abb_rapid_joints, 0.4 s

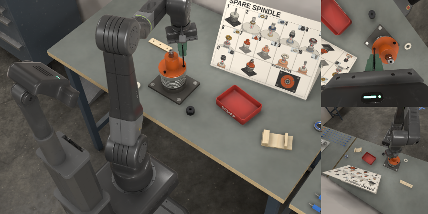R joints -21 20 85 0 75 -26, 491 92 193, -1 -1 -100, -73 68 0, 4. Torso joints 421. Base. Camera -405 -671 1349, 43 45 -78, 64 -77 -9
MoveAbsJ [-20.7,20.4,85.2,-0.3,74.9,-26.3], vmax, fine, tool0;
g_MoveTo 4.4;
Set_torso [421.0];
Set_base [0.0,0.0,0.0];

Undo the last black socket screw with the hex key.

MoveAbsJ [-21.1,19.8,86.0,-0.5,74.5,-80.4], vmax, fine, tool0;
g_MoveTo 0.2;
